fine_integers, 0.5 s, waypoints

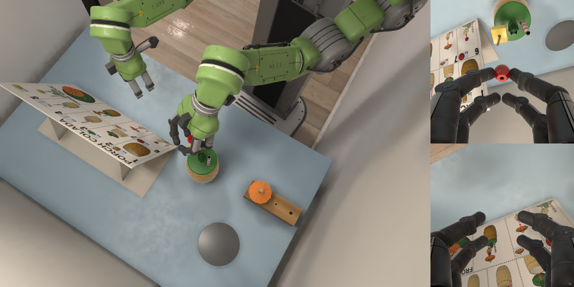R 453 -204 200, 0 1 -100, 26 97 1, 40, tips 18 -28 147, 18 28 147, -18 28 147, -18 -28 147. L 522 37 297, 36 -11 -93, 29 96 0, 16, tips 18 15 147, 18 -17 147, -18 -9 144, -18 8 144. Base. Camera 670 223 1040, -24 -17 -96, -62 79 2
45296,-20447,19956,-4081,-31132,-83,4027,1842,-2850,14678,1842,2778,14668,-1842,2778,14668,-1842,-2778,14670,52179,3692,29664,4095,27290,-737,1560,1811,1505,14677,1842,-1655,14661,-1842,-941,14429,-1842,772,14435,0,0,0

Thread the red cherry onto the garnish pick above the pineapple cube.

45261,-20446,19970,-4080,-31127,-79,4064,1842,-2860,14599,1842,2812,14702,-1842,2812,14702,-1842,-2813,14704,51317,3399,28513,4104,27298,-760,129,1810,1330,14602,1842,-1359,14561,-1842,-1363,14617,-1842,1161,14629,-4,5,1
